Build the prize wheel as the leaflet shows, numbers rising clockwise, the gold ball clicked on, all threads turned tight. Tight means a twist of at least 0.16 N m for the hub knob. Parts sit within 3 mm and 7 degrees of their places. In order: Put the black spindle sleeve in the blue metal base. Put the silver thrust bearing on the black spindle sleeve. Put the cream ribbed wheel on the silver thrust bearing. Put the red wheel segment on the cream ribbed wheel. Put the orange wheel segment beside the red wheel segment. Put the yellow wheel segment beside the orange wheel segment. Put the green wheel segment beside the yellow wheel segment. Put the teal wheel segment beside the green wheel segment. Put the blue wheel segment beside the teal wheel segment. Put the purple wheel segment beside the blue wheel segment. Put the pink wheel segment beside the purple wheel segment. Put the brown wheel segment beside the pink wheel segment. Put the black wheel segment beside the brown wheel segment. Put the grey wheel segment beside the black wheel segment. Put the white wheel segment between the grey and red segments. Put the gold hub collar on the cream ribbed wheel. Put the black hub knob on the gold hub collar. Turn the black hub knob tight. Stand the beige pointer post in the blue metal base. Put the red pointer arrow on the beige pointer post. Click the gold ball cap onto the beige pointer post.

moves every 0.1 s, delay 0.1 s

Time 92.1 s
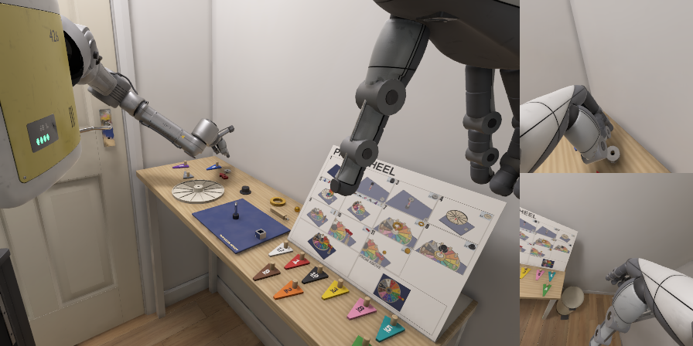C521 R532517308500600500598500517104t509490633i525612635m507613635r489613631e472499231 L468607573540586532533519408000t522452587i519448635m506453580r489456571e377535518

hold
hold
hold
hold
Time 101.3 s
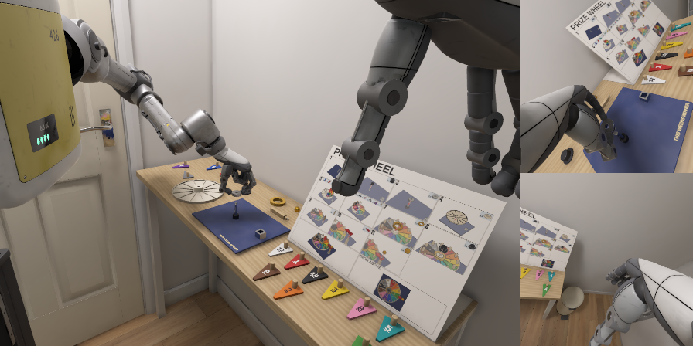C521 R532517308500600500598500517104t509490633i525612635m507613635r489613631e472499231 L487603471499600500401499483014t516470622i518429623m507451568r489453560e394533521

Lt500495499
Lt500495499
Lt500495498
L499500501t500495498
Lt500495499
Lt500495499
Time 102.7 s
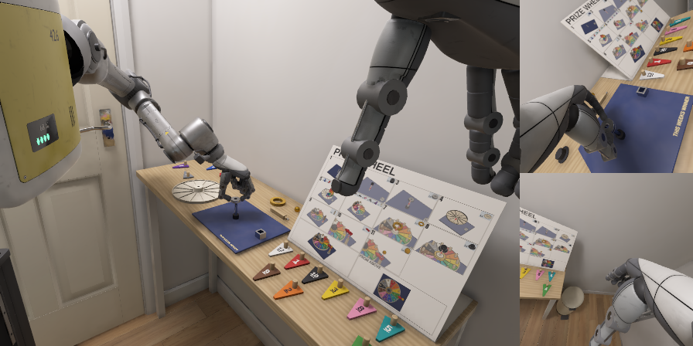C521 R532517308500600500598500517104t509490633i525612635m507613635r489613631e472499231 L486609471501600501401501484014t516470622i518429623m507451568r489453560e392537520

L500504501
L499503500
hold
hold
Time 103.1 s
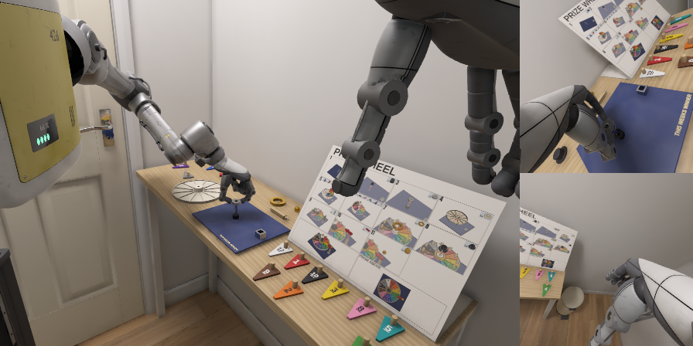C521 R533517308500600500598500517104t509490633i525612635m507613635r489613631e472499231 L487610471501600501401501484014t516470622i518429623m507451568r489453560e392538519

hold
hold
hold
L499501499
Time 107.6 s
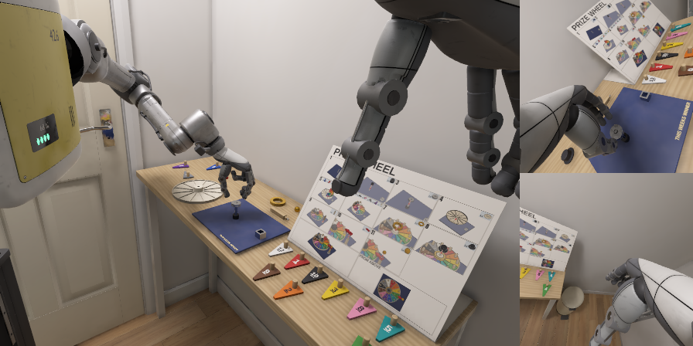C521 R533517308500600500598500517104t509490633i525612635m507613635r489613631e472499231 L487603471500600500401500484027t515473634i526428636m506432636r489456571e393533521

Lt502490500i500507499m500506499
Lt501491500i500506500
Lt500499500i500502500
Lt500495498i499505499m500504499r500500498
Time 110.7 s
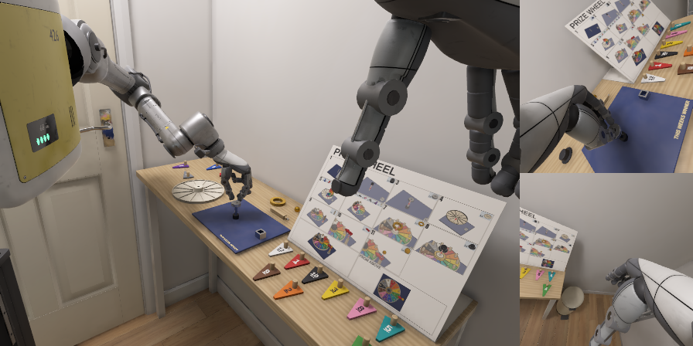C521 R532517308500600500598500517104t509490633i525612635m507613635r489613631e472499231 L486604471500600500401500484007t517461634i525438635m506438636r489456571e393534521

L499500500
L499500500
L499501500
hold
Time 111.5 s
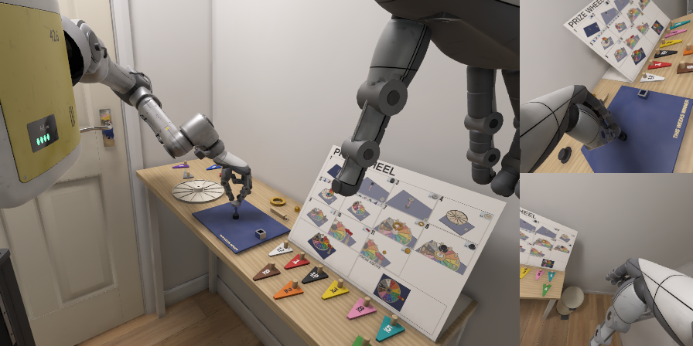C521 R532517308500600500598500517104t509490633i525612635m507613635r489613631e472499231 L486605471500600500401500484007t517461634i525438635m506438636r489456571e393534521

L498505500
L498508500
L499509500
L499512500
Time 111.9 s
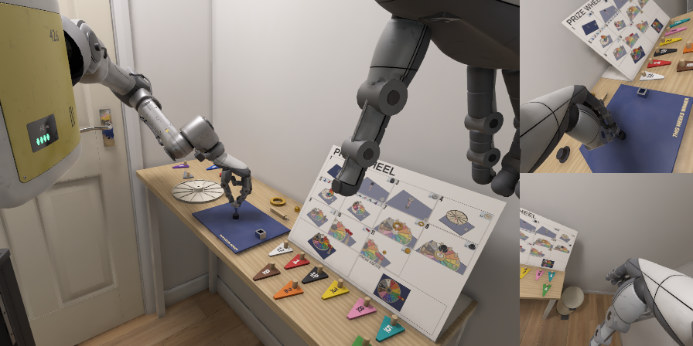C521 R532517308500600500598500517104t509490633i525612635m507613635r489613631e472499231 L486607471500600500401500484007t517461634i525438635m506438635r489456571e393535520

L498513499i500500501m501499500
L497515500
L498516500m501498501
L498516500
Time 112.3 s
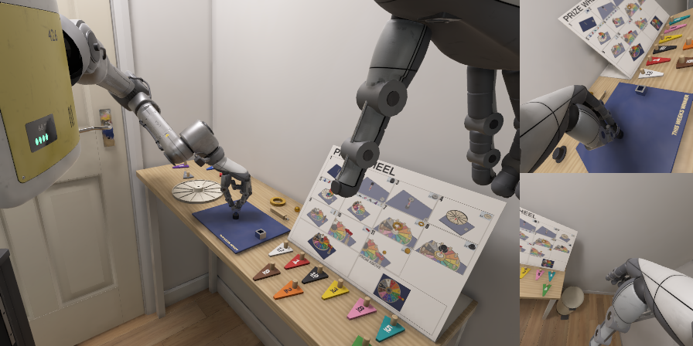C521 R532517308500600500598500517104t509490633i525612635m507613635r489613631e472499231 L486611471500600500401500484006t517461634i525439635m507439635r489456571e393539519

L497516500i501499500
L497516500m500497501
L497516500
L497514500t500500501i501499501
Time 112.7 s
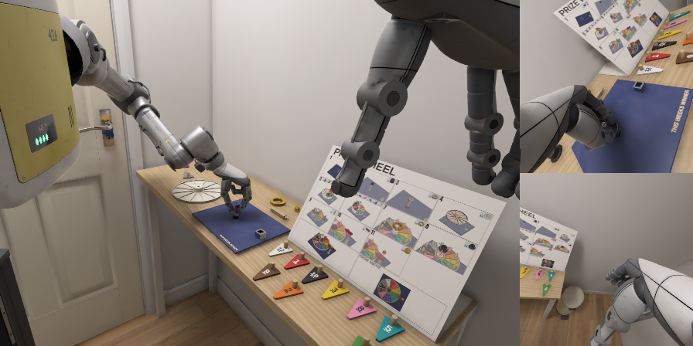C521 R532517308500600500598500517104t509490633i525612635m507613635r489613631e473499231 L486615471500600500401500484007t517461634i526439635m507438635r489456571e392541518

L496515500i501498501m500497502
L496516500499500501500i501497501
hold
Li501495502m500497502
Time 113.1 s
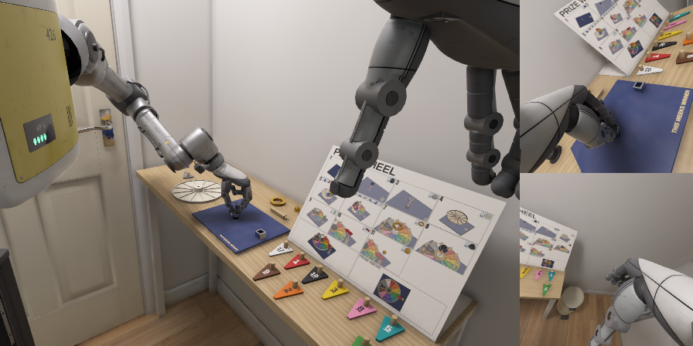C521 R532517307500600500598500517104t509490633i525612635m507613635r489613631e473499231 L487615471502600500401502484007t516462635i525440634m507439634r489456571e392542517

hold
Lt500498499i501494502
Lm500496502
Li501493503m500496503
L496513500m500495503
L496508500i502492503
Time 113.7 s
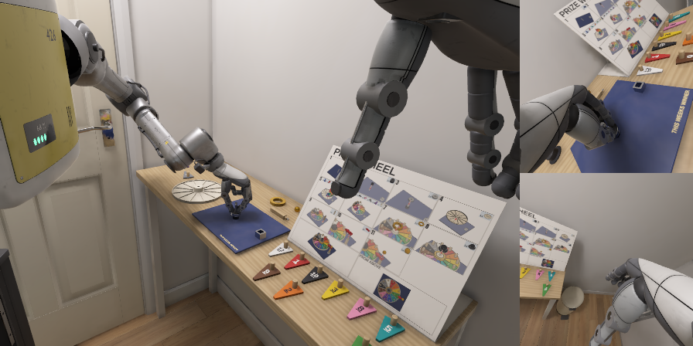C521 R532517307500600500598500517104t509490633i525612635m507613635r489613631e473499231 L487615470502600500401502485006t517462634i525440634m506439635r489456571e392542517

L497503501t500502500i502487503m501490503
L498498501t499507500i501482502m501486502
L499489501t498511500i501478501m501482502
L499479500t498512500i500487499m500481500e505483507
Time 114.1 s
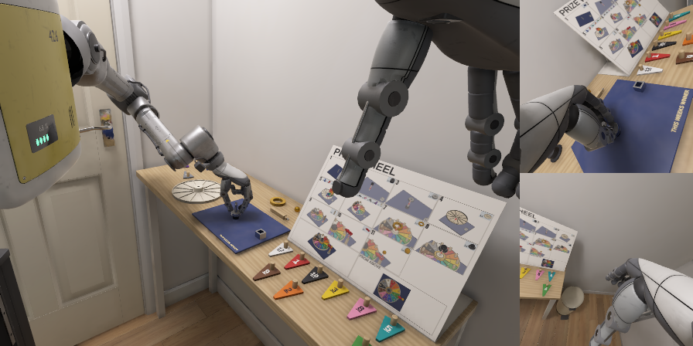C521 R533517308500600500598500517104t509490633i525612635m507613635r489613631e473499231 L486614471500600500401500484022t516465634i526426637m507428637r489456571e392541518

L499474499t498512500i500495499m500492499
L499476499t498509500i499499499m499498498
L499483499t499506500
L499491500
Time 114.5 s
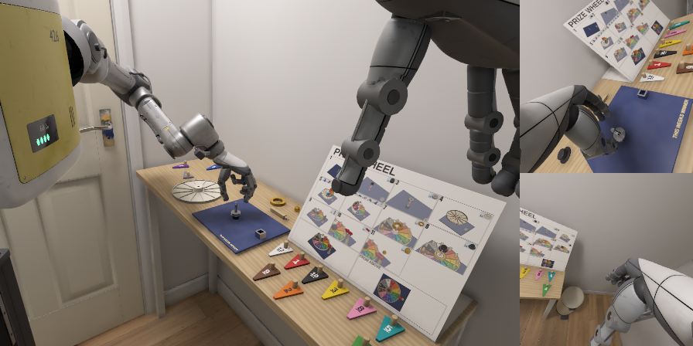C521 R532517308500600500598500517104t509490633i525612635m507613635r489613631e472499231 L486604471500600500401500484045t514479634i526418636m507417636r489456571e393534521

hold
hold
hold
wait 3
L493501507500499500500
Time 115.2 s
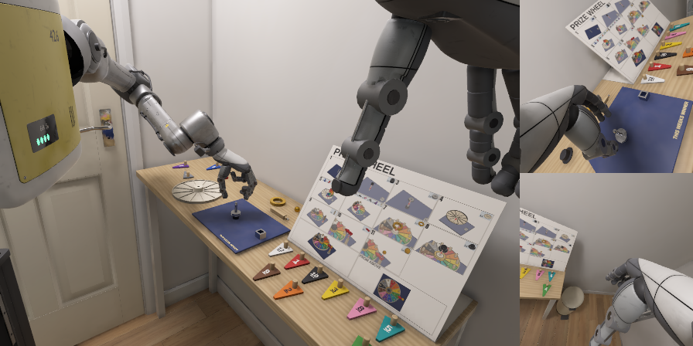C521 R532517308500600500598500517104t509490633i525612635m507613635r489613631e472499231 L486603471500600500401500484046t514480634i525418635m506418635r489456571e393533521

L486502515500497500500
L475503527500492499500
L467503536501488499500
L462504541501484499500e468470500
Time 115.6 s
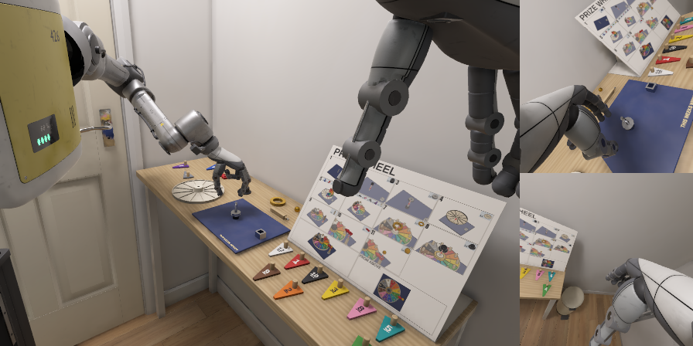C521 R533517308500600500598500517104t509490633i525612635m507613635r489613631e472499231 L480604479500600500403500477046t514480634i525418635m506418635r489456571e387528522

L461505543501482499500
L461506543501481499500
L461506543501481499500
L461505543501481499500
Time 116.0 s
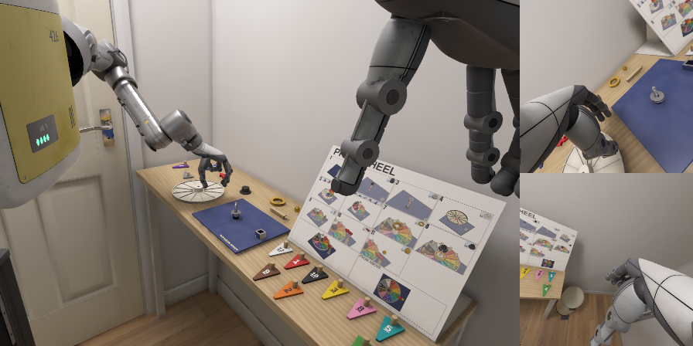C521 R532517308500600500598500517104t509490633i525612635m507613635r489613631e472499231 L465606498502600501412502453046t513480634i525418635m506418635r489456571e374515522

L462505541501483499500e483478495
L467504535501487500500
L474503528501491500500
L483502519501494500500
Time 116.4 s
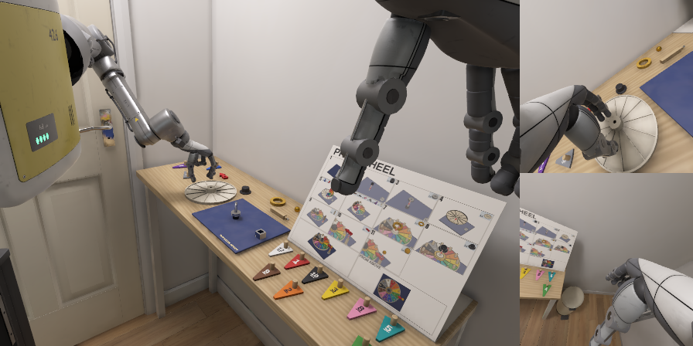C521 R532517308500600500598500517104t509490633i525612635m507613635r489613631e472498231 L451609514503600501424503435046t513480634i525418635m506418635r489456571e366505520

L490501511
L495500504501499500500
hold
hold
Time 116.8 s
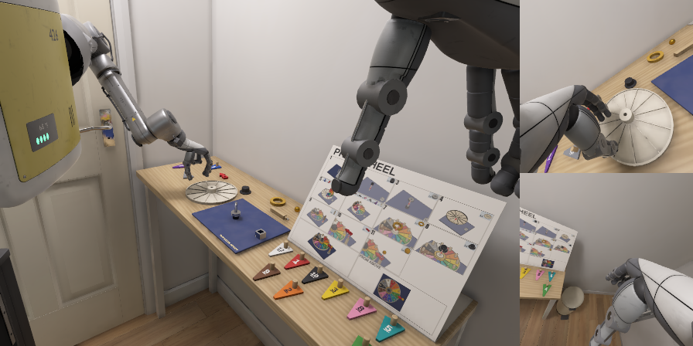C521 R533517308500600500598500517104t509490633i525612635m507613635r489613631e472499231 L448609519503600502427504432046t513480634i525418635m506418635r489456571e363503519

hold
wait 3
L508499499
L519501499
L528508499
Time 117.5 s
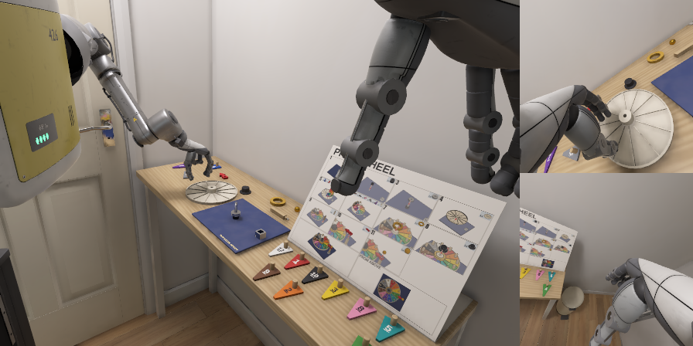C521 R532517308500600500598500517104t509490633i525612635m507613635r489613631e473499231 L450609519503600502427504432046t513480634i525418635m506418635r489456571e363504519

L530516498
L521521498
L508521498t500497500i500502500m500501500e505527498
L499515499t501494500i500505500m500505500e502518497
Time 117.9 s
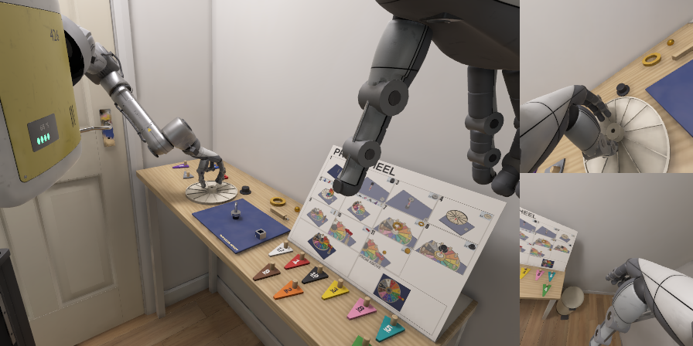C521 R533517308500600500598500517104t509490633i525612635m507613635r489613631e473499231 L461617518502600502427503432046t514480634i525418635m506418635r489456571e368518520

L498508500e500510498
Lt501495500i500505500m500505500
Lt501496500i500505500m500505500
Lt501496500i500505500m500505500
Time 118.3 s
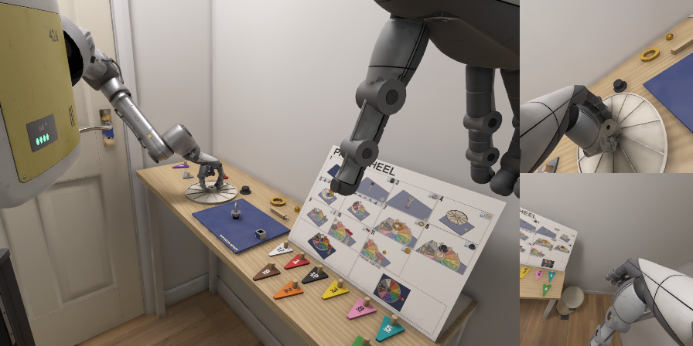C521 R532517308500600500598500517104t509490633i525612635m507613635r489613631e472499231 L460620518503600503427504432034t515474634i525424635m506423635r489456571e368523519

Lt501496500i500505500m500505500
Lt500501500i500502500m500505500
Li500500499m500505500
L499500499t501489498i500505499m500503499r500500499
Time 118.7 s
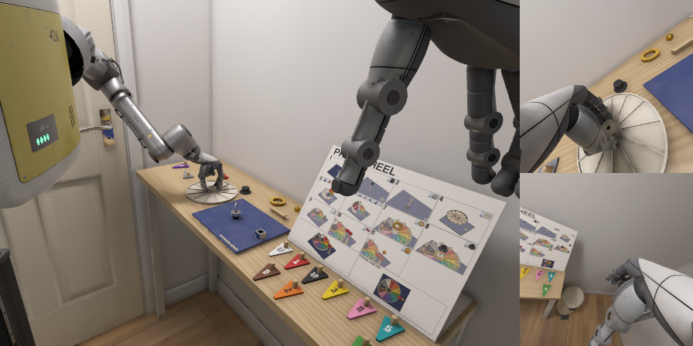C521 R532517308500600500598500517104t509490633i525612635m507613635r489613631e472499231 L460620518503600503427504432030t515474635i525427636m506428636r489456571e368522519

Lt502480495i499509498m500505497r500500497
Lt502485496i499506499m500502498r500500497
Lt501485496i499507498m500505498r500500497
Lt501483496i499509498m500507498r500500497
Lt501482495i499510497m500508497r500500497
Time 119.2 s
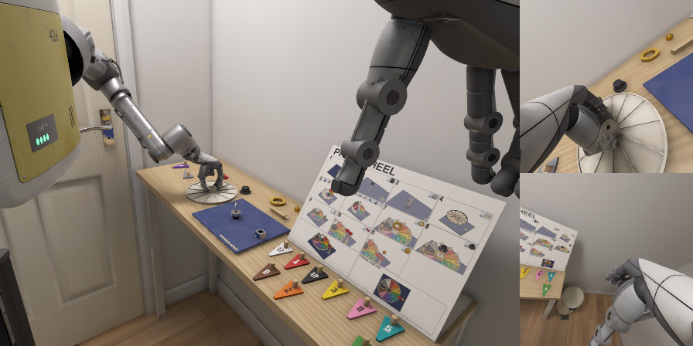C521 R532517308500600500598500517104t509490633i525612635m507613635r489613631e473499231 L460620518503600503427504432027t515471634i526428635m506428635r489456568e368523519

Lt501482495r500500497
Lt501482495r500499497
Lt501482495r500499497
L499499500t501482495r500499497
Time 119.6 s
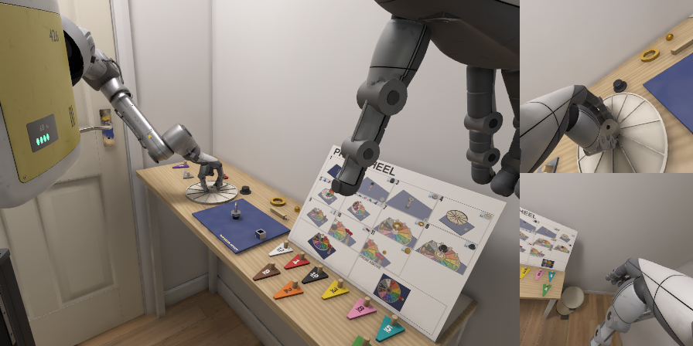C521 R532517308500600500598500517104t509490633i525612635m507613635r489613631e473499231 L460620518503600502427504432026t515471634i526428635m507429635r489456564e368523519

L499495500t501482495
L500490500t502482495r500499498
L500480499500503500500t502482495
L501470496500506500500t502482495r500498499
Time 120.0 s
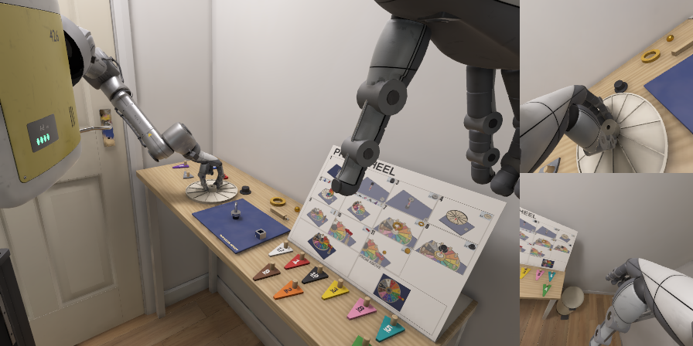C521 R532517308500600500598500517104t509490633i525612635m507613635r489613631e473499231 L460618518503600503427504432026t515471634i526428635m507429635r489455561e369521519

L505456490500513500500t502481494i498510497
L511449481500521500500t502478494i498512497m500509497e518431508
L520457466500528500500t502476492i498513496m500510496
L527472453500532500500t502475492i498514496
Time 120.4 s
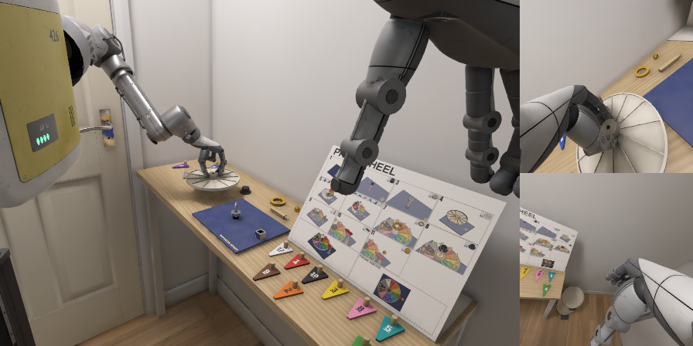C521 R532517308500600500598500517104t509490633i525612635m507613635r489613631e473499231 L463602514503600502416504446026t515471634i526428635m507429635r489453560e372500522

L532486447500534500500t502475492
L533494446499535500500t502475492
L534499444499533500500t502475492
L534501445499530499500t502475492
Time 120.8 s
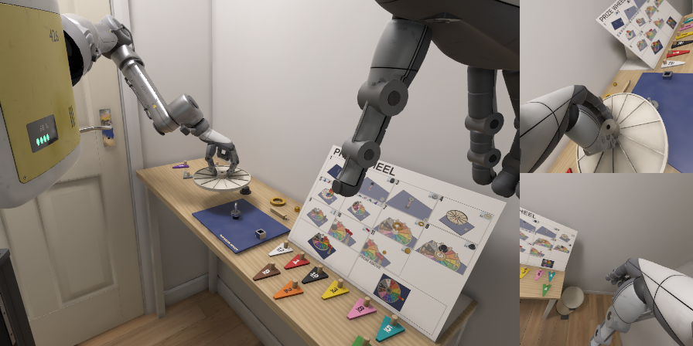C521 R533517308500600500598500517104t509490633i525612635m507613635r489613631e473499231 L474596493503600501401503490026t515471634i526428635m507429635r489453560e380499524

L529504452499523499500t502475492
L522508463499516499500t502475492
L512510478499509500500t502475492
L504510491t502475492
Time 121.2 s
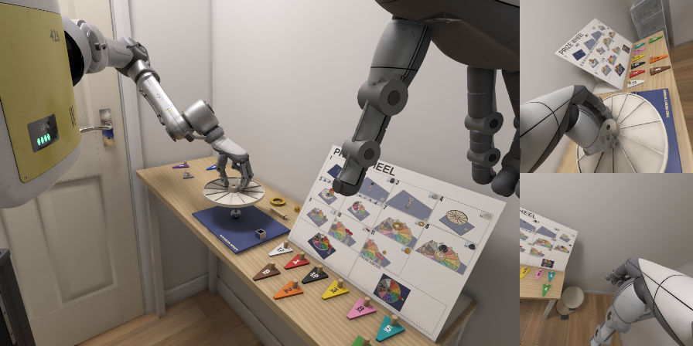C521 R533517308500600500598500517104t509490633i525612635m507613635r489613631e472499231 L486599472503600499404503526026t515470634i526428635m507429635r489453560e393515525

L500507498t502475492
L499504500t502475492
L499501500t502475492
Lt503475492
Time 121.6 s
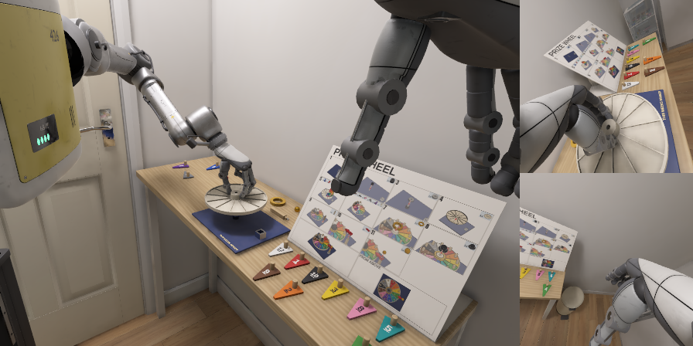C521 R532517308500600500598500517104t509490633i525612635m507613635r489613631e472499231 L486601471503600499404503527026t515471634i526428635m507429635r489453560e394517525

Lt503475492
Lt503475492
Lt503475492
Lt503475492
Lt503475492
Lt503475492
Lt503475492
L499502500t503475492
L499505501499499500500t503475492
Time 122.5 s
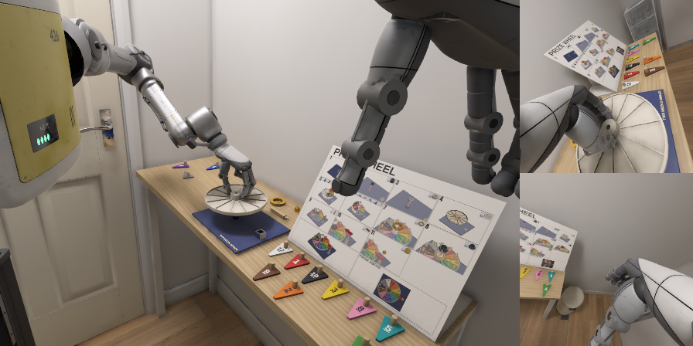C521 R533517308500600500598500517104t509490633i525612635m507613635r489613631e472499231 L487602471503600499404503527026t515470634i526428635m507429635r489453560e394518525

L499506501t503475492
L499506500t503475492
L499505500t503475492
L499505500t503475492
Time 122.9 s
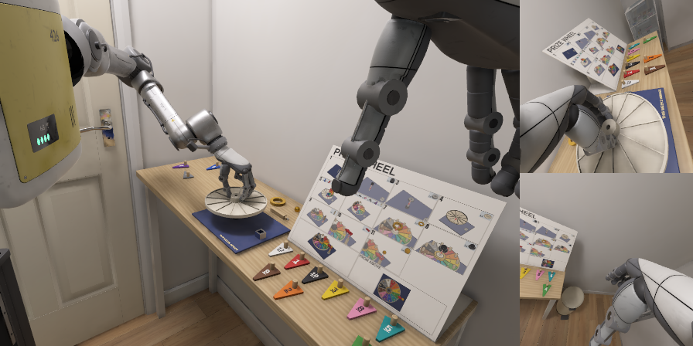C521 R533517308500600500598500517104t509490633i525612635m507613635r489613631e472499231 L487604471503600498404503526026t515470634i526428635m507429635r489453560e394520524

Lt503475492
Lt503475492
L499499499t503475492
Lt503475492
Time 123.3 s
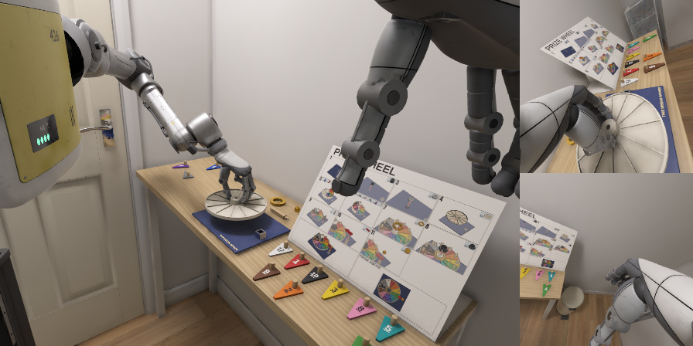C521 R533517308500600500598500517104t509490633i525612635m507613635r489613631e472499231 L487606471503600498404503526026t515470634i526428635m507429635r489453560e393521524

Lt503475492
Lt503475492
Lt503475492
Lt503475492
L499500500t503475492
L499506500t503475492
L499512500t503475492
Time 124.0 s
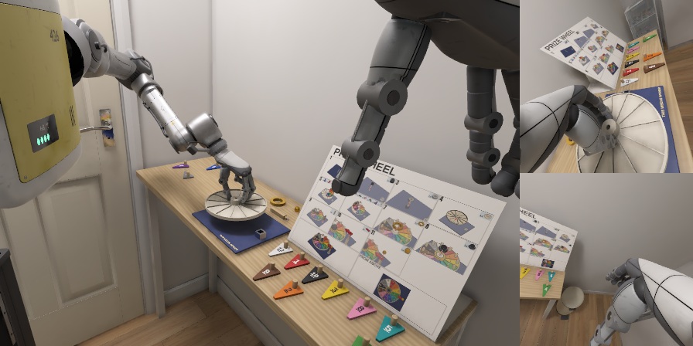C521 R532517308500600500598500517104t509490633i525612635m507613635r489613631e472499231 L487607471503600498404503526026t515471634i526428635m507429635r489453560e393522524

L499514500t503475492
L499512499t502481495i498511497m499508498
L499506499t501494498i499504499m500503499
L499501500t500501500i500499500m500499500
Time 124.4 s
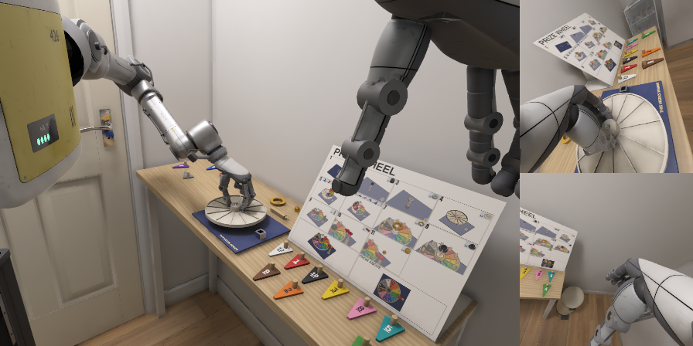C521 R533517308500600500598500517104t509490633i525612635m507613635r489613631e472499231 L487612471503600498404503526026t515471634i526428635m506429635r489453560e393526523

hold
Li500499500m500499500
L499496500t500501500i500499500m500499500
L499492500t500502500i500497500m500497500
L499486499t499507500i500493500m500493500r500501503
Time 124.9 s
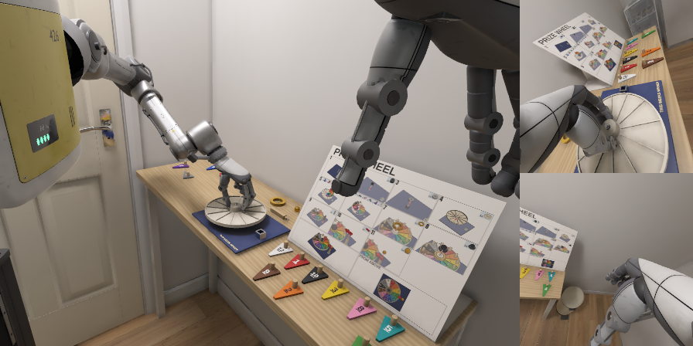C521 R532517308500600500598500517104t509490633i525612635m507613635r489613631e472499231 L487611471503600498404503526031t515473634i526426635m507427635r489453560e393526523

L499482499t499508500i500493500m500492500r500503507
L499482499t499505500r500503507e505482504
L499485500r500502507e505484503
L499491500e503490502
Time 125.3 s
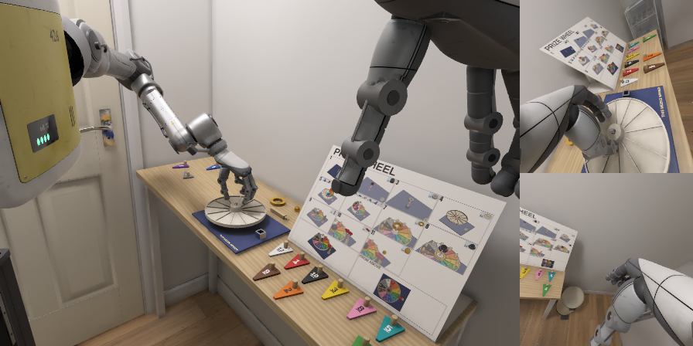C521 R532517308500600500598500517104t509490633i525612635m507613635r489613631e472499231 L487605471503600498404503526045t514480634i526419635m507419635r489456566e394521524

Lr500500503e502496501
hold
Lr500500501
hold
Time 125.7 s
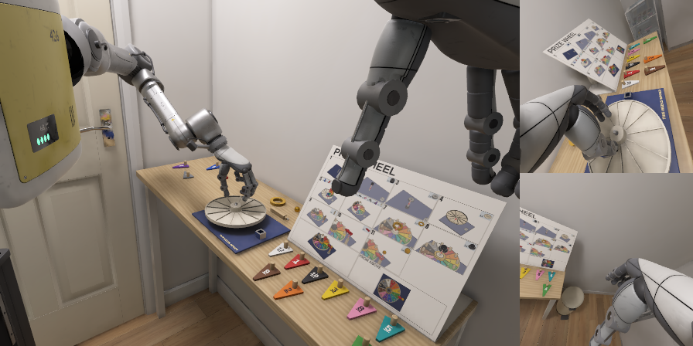C521 R532517308500600500598500517104t509490633i525612635m507613635r489613631e472499231 L486603471503600498404503526046t513480634i526418635m507418635r489457571e394518525

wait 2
L499496500t501496500i500503500m500503500
L501492498500501500500t501493500i500507500m500507500
L510489490500505500500t502490500i500510500m500510500
L520490481500510500500t502489500i500511500m500511500
L532497471500517499500t500498500i500501500m500501500
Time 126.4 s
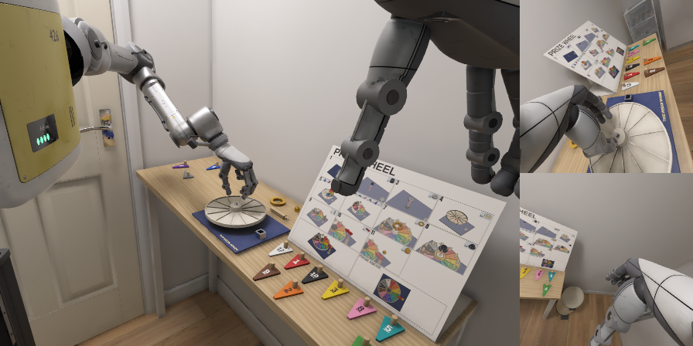C521 R532517308500600500598500517104t509490633i525612635m507613635r489613631e472499231 L488601469503600498404503529033t515474634i526425635m507425635r489457571e396516525

L540504465500523498500t501490498i499505499m500504499r500500498
L543507461499529498500t500499500i500503500m500502500r500500501
L543508461499532499500i500502500m500502500r500500501
L543509461499532499500t500494498i500504499m500504499r500500499
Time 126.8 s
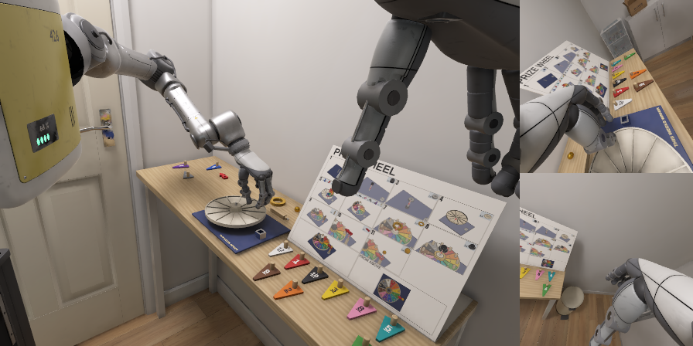C521 R533517308500600500598500517104t509490633i525612635m507613635r489613631e472499231 L505603453503600496422505562018t516466634i526432635m507431635r489457571e425520521

L543509462499532498500t500501500i500501500m500501500r501500500
L543508463499530498500t500496500i500502500m500501500r500500499e583480469
L543507464500527498500t500490497i499505498m500504498r500500498e570495465
L536506467499522499500t500502501i500500501m500500501r500500501e551512467
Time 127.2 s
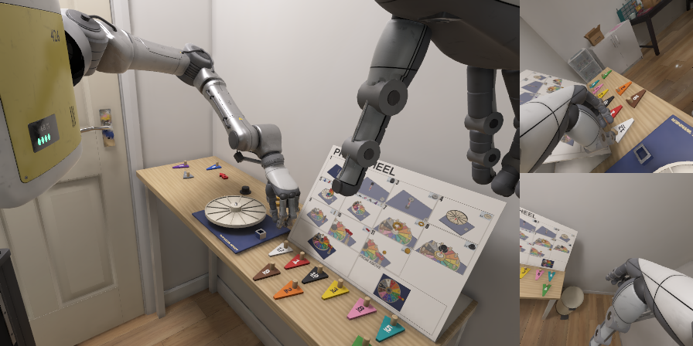C521 R533517308500600500598500517104t509490633i525612635m507613635r489613631e472498231 L521607438503600493452507587015t516465634i526434635m507433635r490457571e450514512

L528504473499516499500t499504501i500498501e537518471
L517502482499509500500r500500502
L509501490500504500500
L502500496
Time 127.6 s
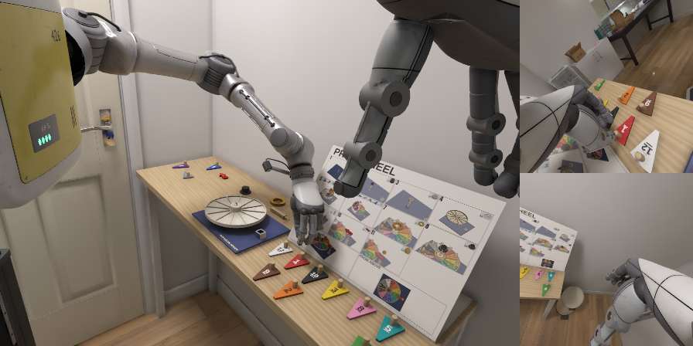C521 R533517308500600500598500517104t509490633i525612635m507613635r489613631e472498231 L533609426502600492474509596015t516465634i525434636m507433636r490457571e466519500

L500499500500501499500
hold
L499500501
hold
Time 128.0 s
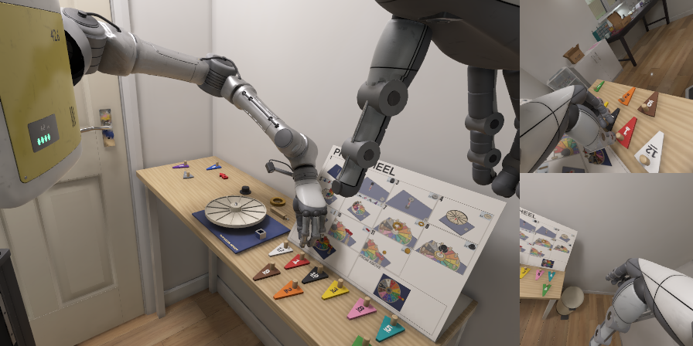C521 R532517308500600500598500517104t509490633i525612635m507613635r489613631e472498231 L534609425502600492476509597016t516465634i525433636m507433636r489457572e467520499

hold
hold
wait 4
L498507500
L498515500500499500500
